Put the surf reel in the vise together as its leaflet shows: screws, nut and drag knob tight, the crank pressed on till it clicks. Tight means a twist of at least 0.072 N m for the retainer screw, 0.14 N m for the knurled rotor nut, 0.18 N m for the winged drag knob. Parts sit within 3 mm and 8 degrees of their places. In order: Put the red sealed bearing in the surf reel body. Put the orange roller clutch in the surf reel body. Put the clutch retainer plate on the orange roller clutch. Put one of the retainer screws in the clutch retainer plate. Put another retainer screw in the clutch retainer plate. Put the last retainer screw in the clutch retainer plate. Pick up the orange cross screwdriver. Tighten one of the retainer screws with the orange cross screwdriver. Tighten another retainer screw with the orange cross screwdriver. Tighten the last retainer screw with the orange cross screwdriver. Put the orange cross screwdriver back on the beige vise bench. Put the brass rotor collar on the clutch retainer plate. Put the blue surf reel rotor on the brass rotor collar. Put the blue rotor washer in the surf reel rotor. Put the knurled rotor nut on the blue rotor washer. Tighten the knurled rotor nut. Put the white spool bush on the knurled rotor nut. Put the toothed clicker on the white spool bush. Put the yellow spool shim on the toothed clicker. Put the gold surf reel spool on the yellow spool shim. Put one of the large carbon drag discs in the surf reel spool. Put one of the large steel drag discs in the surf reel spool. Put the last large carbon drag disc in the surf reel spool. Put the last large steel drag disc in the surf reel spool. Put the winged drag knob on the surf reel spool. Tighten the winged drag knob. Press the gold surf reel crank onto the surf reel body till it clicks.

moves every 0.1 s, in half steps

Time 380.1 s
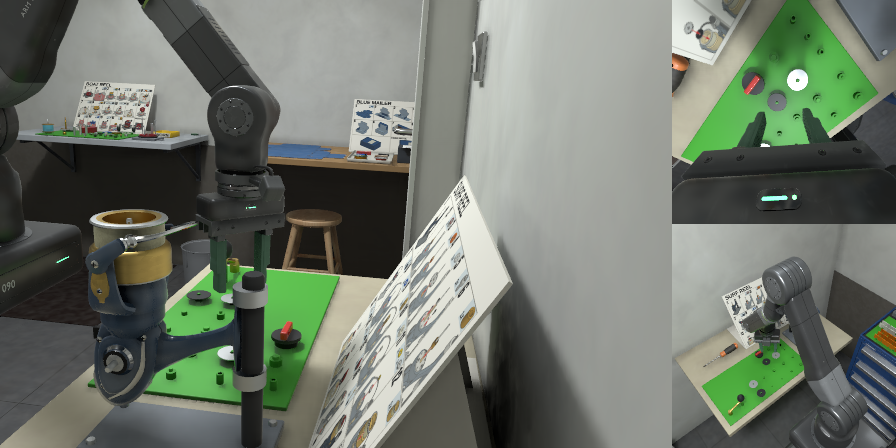C514 R471575438499600499423499436053e425437460

R507568529501488498500
R504550511
R500530503
R500514500
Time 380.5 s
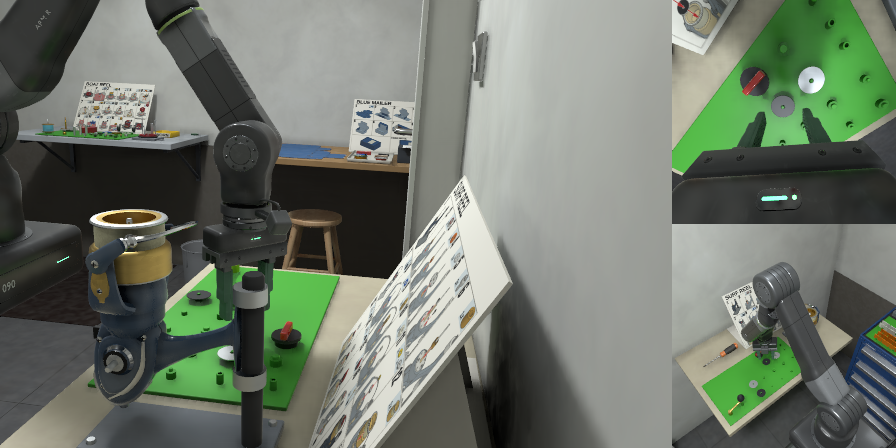C514 R472584441500600500425500434053e433444461

R500508500
hold
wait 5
R498500499
hold
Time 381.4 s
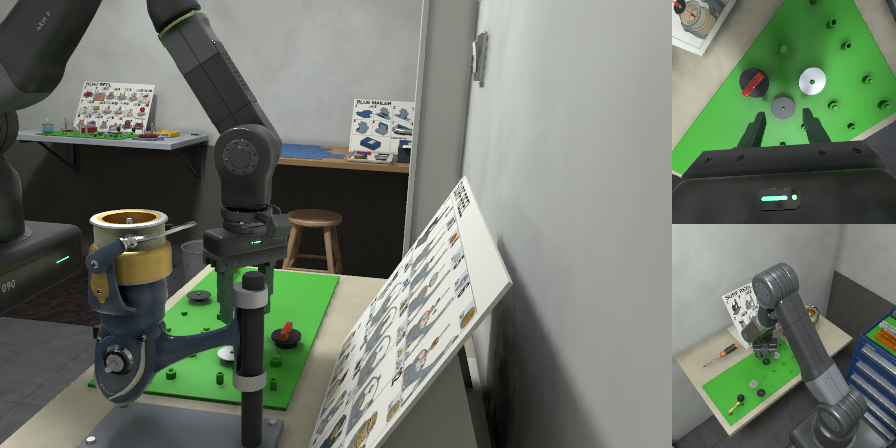C514 R472585441500600500425500434053e434445461

hold
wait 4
R497508503
R499516504
R498522506
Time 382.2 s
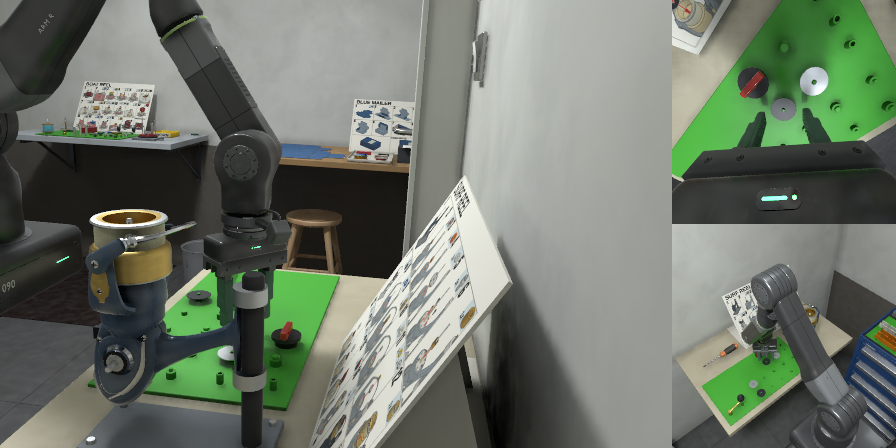C514 R472587441500600500425500434053e435446461

R498522506
R497520503
R500514500
R500510500
